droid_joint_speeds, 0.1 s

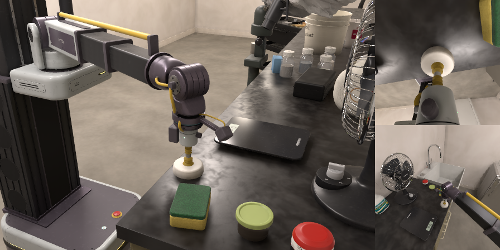R joints 28 92 154 177 0 -92 -28, 764 -383 19, 0 0 -100, 0 -100 0, 0. Torso joints 580. Camera 1052 -1007 446, -38 82 -43, 91 42 1

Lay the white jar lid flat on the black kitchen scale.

[0.00, 0.14, 0.001, 0.001, 0.00, -0.13, 0.00, 1.00, 0.001]
